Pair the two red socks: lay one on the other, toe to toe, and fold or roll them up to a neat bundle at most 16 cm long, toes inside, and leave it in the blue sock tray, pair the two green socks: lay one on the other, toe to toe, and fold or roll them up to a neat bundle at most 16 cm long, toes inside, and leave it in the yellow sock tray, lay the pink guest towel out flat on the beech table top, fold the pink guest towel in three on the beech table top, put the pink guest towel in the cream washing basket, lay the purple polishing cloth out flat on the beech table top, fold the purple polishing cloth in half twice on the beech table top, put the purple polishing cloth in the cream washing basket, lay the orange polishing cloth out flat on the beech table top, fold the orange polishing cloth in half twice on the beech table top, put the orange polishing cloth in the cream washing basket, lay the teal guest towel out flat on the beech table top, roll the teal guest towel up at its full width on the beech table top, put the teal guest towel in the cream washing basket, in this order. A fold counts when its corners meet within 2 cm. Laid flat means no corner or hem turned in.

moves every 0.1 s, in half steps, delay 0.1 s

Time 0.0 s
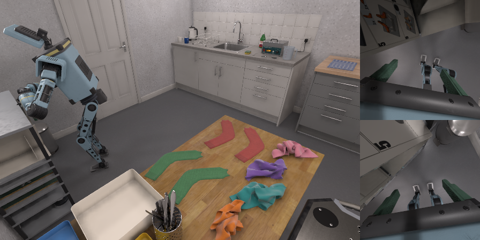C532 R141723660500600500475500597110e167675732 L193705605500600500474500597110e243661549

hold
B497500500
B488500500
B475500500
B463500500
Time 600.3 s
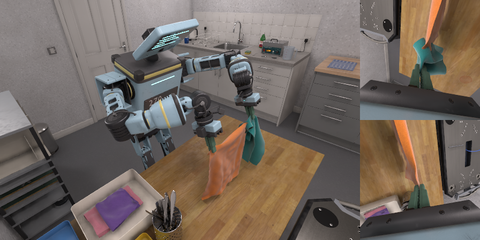C532 R528633397524594478567467433002e441600402 L587634456532594487435532569004e577582540

R497504501507500508500 L500504507521498496500
R499502502504500505500 L501502503513500498500
hold
L499500502502500501500
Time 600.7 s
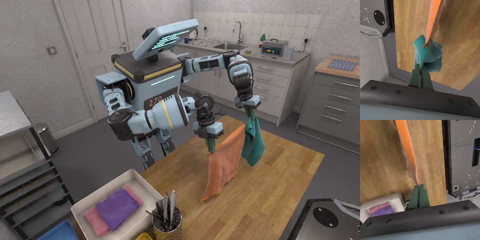C532 R528634398518597482569475432002e443599403 L587635458535594499435524572004e575581535

hold
L500500500
hold
hold
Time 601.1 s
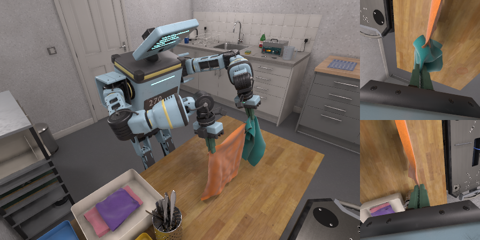C532 R528634398518597482569475432002e443599403 L587635458534594500435524572004e575581534

hold
hold
hold
hold
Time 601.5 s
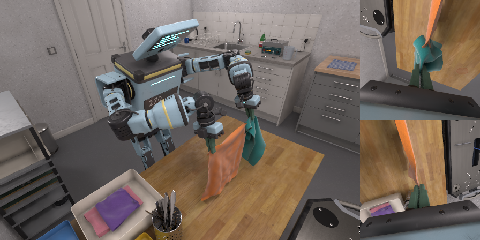C532 R528634398518597482569475432002e443599403 L587635458534594500435524572004e575582534

hold
hold
hold
hold
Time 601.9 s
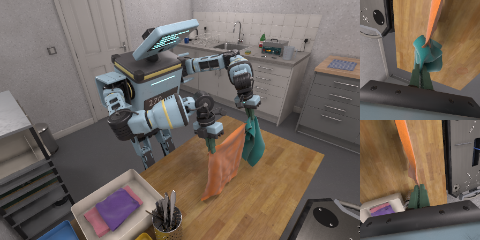C532 R528634398518597482569475432002e443599403 L587635458534594500435524572004e575582534

hold
hold
hold
hold
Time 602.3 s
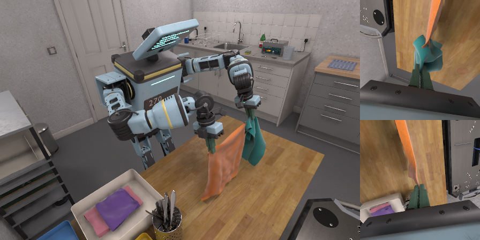C532 R528634398518597482568475432002e443599403 L587635458534594500435524572004e575582534

hold
hold
hold
hold
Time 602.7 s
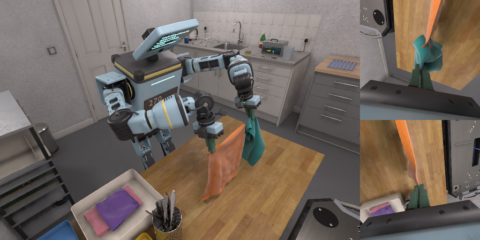C532 R528634398518597482568475432002e443599403 L587635458534594500435524572004e575582534

hold
hold
hold
hold
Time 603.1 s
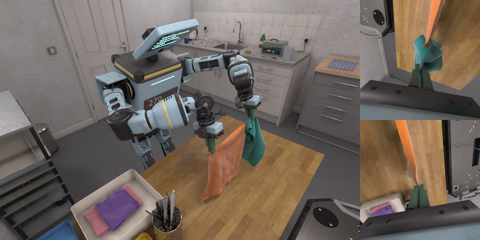C532 R528634398518597482568475432002e443599403 L588635458534594500435524572004e575582534

hold
hold
hold
hold
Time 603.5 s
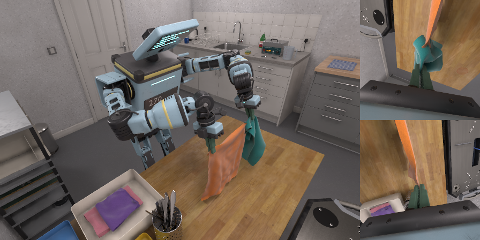C532 R528634398518597482568475432002e443599403 L587635458534594500435524572004e575582534

hold
hold
hold
hold
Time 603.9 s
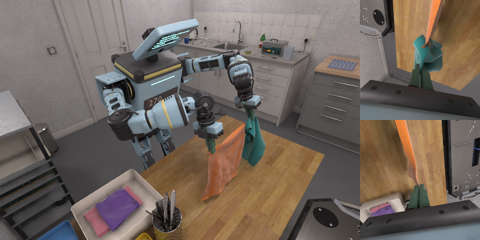C532 R528634398518597482569475432002e443599403 L587635458534594500435524572004e575582534

hold
hold
hold
hold
hold
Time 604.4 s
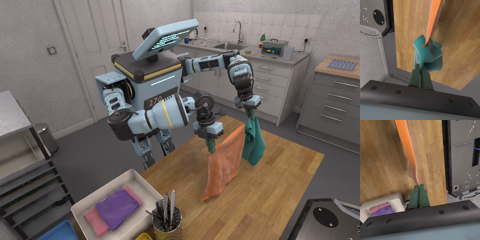C532 R528634398518597482568475432002e443599403 L587635458534594500435524572004e575582534

hold
hold
hold
hold
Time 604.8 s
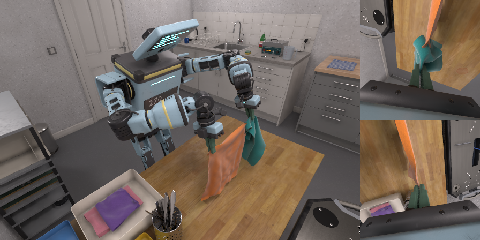C532 R528634398518597482569475432002e443599403 L587635458534594500435524572004e575582534

hold
hold
hold
hold
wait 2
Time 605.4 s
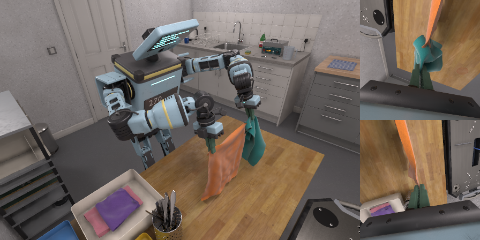C532 R528634398518597482568475432002e443599403 L587635458534594500435524572004e575582534

hold
hold
hold
hold
hold
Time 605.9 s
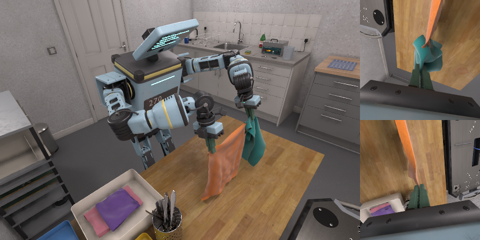C532 R528634398518597482568475432002e443599403 L587635458534594500435524572004e575582534

hold
R512504486495500497500 L512504486495502497500
R526510471491500492500 L526508476491504492500
R531518467490500490500 L531516470489504491500
R529522470488500489500 L529522470489504491500
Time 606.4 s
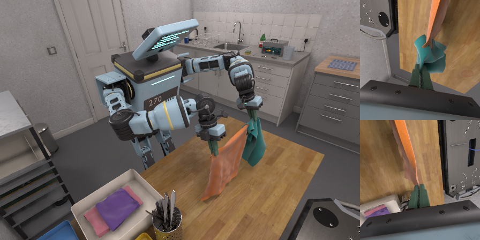C532 R531635394521595478567469433002e444600403 L591636454537593495437529572004e575583534

R521526480488500489500e494510499 L520528477487504490500
R510530490490500490500 L510530487487504490500
R492530507496500495500 L493530508493502496500
R475530523503500502500 L476528525500500504500
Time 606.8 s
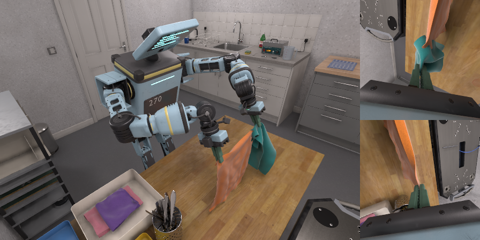C532 R535641390528592471565460435002e444603403 L594643450543590487441539571004e575586534

R462530538506500506500 L462528538502500508500e512502528
R453532549506500506500 L452530546503500506500
R448538553506500506500 L448536553505498507500
R445546556508500507500 L446544557505498507500
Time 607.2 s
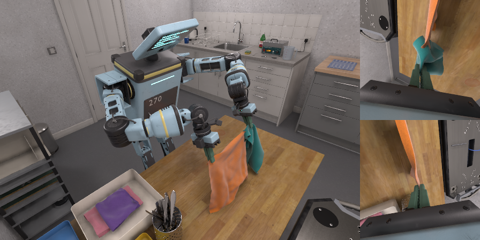C532 R526648399525593474566464434002e438606401 L586649459538592488439535571004e578587540

R445552556508500507500 L446552554505498507500
R445558556505500507500 L443562555505498507500e510520522
R444566558505500507500 L444568558505498507500
R443570559508500507500e469530498 L445568559504500509500
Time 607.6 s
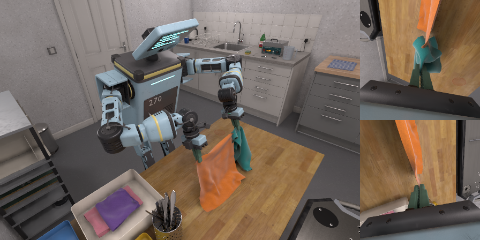C532 R514660411521595478567470433002e431612400 L574661471534594492436529571004e581592545

R445576556508500507500 L445572559506500510500
R447580552506500506500 L445576556505498507500
R447582552506500506500 L445580556505498507500
R444580553506500506500 L445580556506498510500e502540508
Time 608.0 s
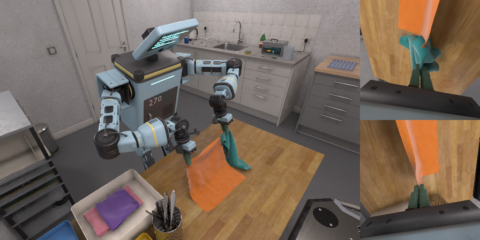C532 R502676423517597483569476431002e424620400 L562677483529596495434524571004e582599549

R445578556508500507500 L444580558506498510500
R445578556508500507500 L443578559505498507500
R446574554506500506500e482534511 L445576556505500507500
R448570553506500506500 L447572548504500509500
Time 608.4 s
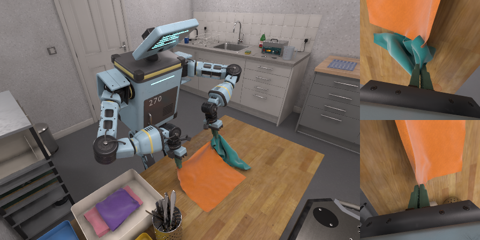C532 R491693435512598488569482430002e419629402 L550694496523597498432517571004e582609551

R449568552506498506500 L447566548504498509500
R449564549506500506500 L449558549505498507500
R451556545506500506500 L454548547505500507500e494534503
R457546542506500506500 L458538540504500509500
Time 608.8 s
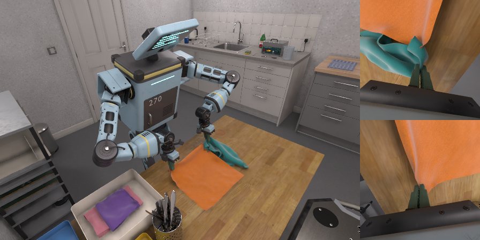C532 R479707446508599491570488430002e415637404 L539708506517598501430511571004e581620552

R466536536508500507500 L466530536506498510500
R473530526506500506500 L474522529505498507500
R485518514504500505500 L485512519503500506500
R494506506 L494504506
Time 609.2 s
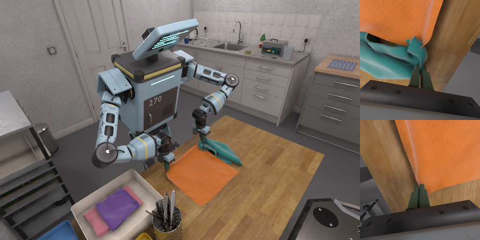C532 R473715452504600496570494429002e413642407 L532714513512599504429506571004e580625553

hold
hold
hold
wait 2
R498508503504500505500 L497506505498500503500
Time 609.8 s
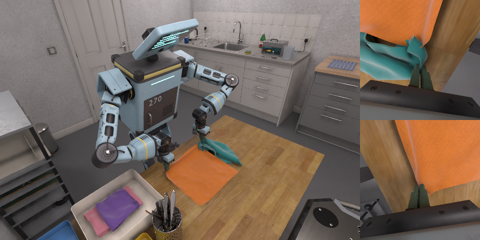C532 R472715453504600496570495429002e412642407 L532714513511599504430505571004e580625554

R494518506508500509500 L495512509496500507500
R492522507512500511500 L493518512496498507500
R491520508510500510514 L491518511495500509500
R489512507508500509512 L492518509495500509500
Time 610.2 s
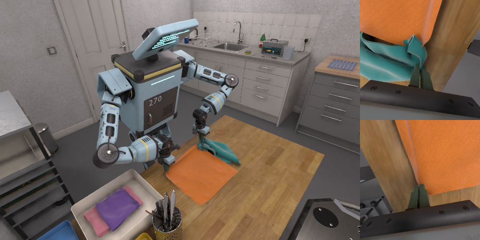C532 R471719454497600502571504429002e413643408 L531716515507600501429504570004e580627557

R488506509509500508522 L495514509493500508514
R488504505509500508500 L496510507497500505507
R486504501510500510500 L499504502499500502504
R485502498514500515500
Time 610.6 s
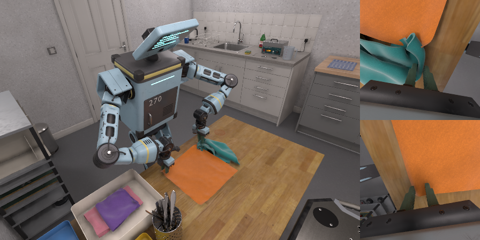C532 R469720455492599508570512430026e413644408 L530719516503600498429504570017e580628562

R487498499519500520500 L500500500500500500511
R487496499520500521500 L500500500
R485494503519500520500e511492497 L500498500500500500503
R479496509514500512500 L500490500
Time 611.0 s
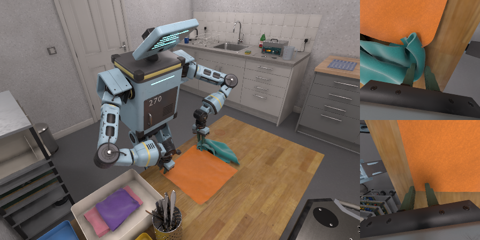C532 R465720455477595522567532433026e414643408 L530719516503600498429504570027e580628562

R475498516 L501482503500500500504
R472500521 L501478503
R476500521 L501476503500500500503
R483500518 L500476504e506484501
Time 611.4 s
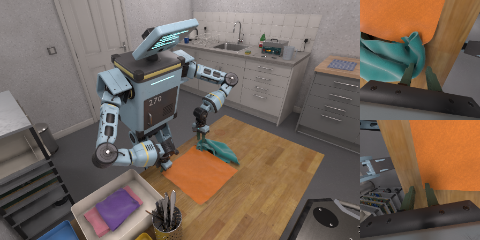C532 R460719458474593526566537434026e413642407 L530715517503600498429504570034e581626562

R488500514 L500478504
R490494510 L499476502
R492486509498500499503 L496472500
R499482502491500492500 L493472500
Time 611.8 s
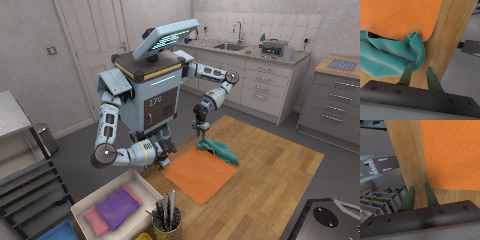C532 R458718461474593526566537434028e411643407 L530710517503600498429504570034e582623563

R506480494482500483504 L493474500
R508478491478500478500 L495474501
R509476492478500478503 L496476502
R510474490478500478500 L497486501
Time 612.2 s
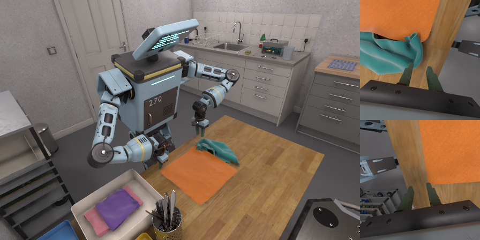C532 R458714460486598513569520431036e408641407 L528704518503600498429504570034e582621563

R510474490476500477504 L500496500
R510474490478500478500
R510476490480500479500
R506486494487500486500
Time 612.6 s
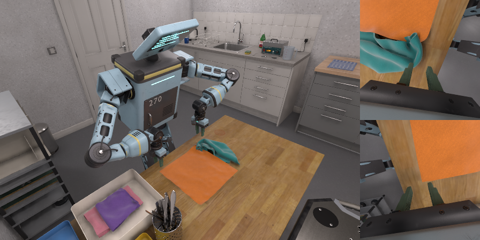C532 R460709458500600499571499429040e406640406 L528703518503600498429503570034e583620563

R501496498
hold
hold
L489500487506500497494
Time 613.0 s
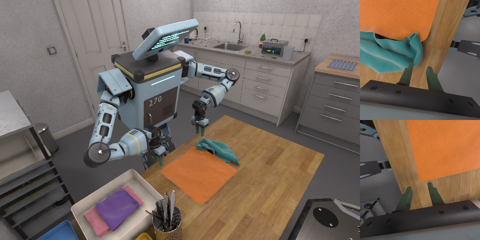C532 R461707458507600493570491429040e405640406 L528703518503600498429504570034e583620563

L476500474516500493487
L462502462518500492500
L458508457518498492494e465516392
L454518455517498491500
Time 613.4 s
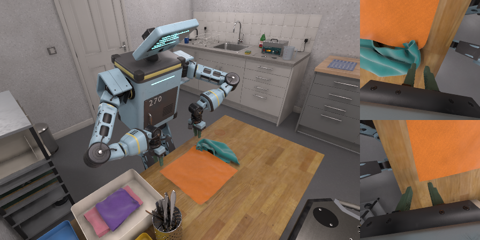C532 R461707458507600493570491429040e405640406 L523703512507599508429499570015e580622550

L454526455517500491494
L455534458518500492500
L459536463517500494492
L470536471516500493500
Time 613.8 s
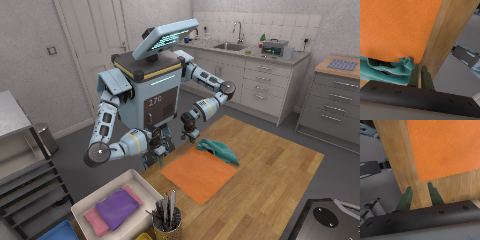C532 R461707458506600493570491429040e405640407 L513709502513597522428495569001e569628529

L481534480516500493500
L492534491510500494500
L502532501
L506530506
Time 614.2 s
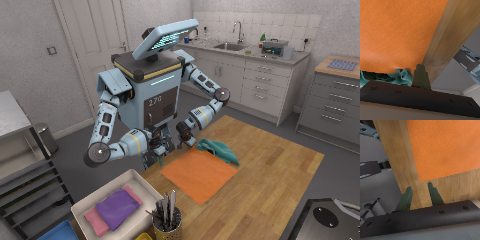C532 R461707458507600493570491429040e405640407 L509716499517594530428491569000e560634520

L505528507
L507518511
R500500500 L513506517
L517500519
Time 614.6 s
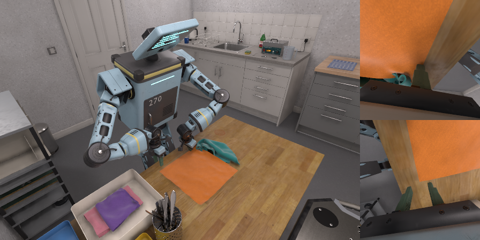C532 R461707458507600493570491429040e405640407 L511721501518594530428491569000e560637521

L517500519e516490512
L512500519
L509500517
L508500514
